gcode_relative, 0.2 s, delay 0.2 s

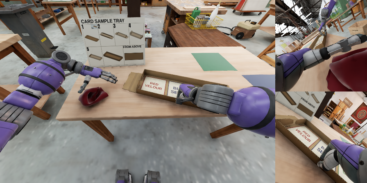R 441 -198 874, 7 -1 -100, 99 -9 7, 0, tips 15 40 124, 17 52 125, 5 51 124, -12 49 121. L 538 227 863, 2 -26 -97, -8 96 -26, 96, tips 122 -2 33, 24 -127 113, 4 -131 118, -15 -128 112. Base. Camera 172 3 1274, 62 3 -79, 4 -100 0

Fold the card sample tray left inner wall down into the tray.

T1 G91 G1 X2.7 Y-1.0 Z10.1 A0.2 B1.5 C0.0 S0.0
T2 G91 G1 X-1.0 Y-1.8 Z-7.1 A0.0 B0.0 C-0.5 S96.0
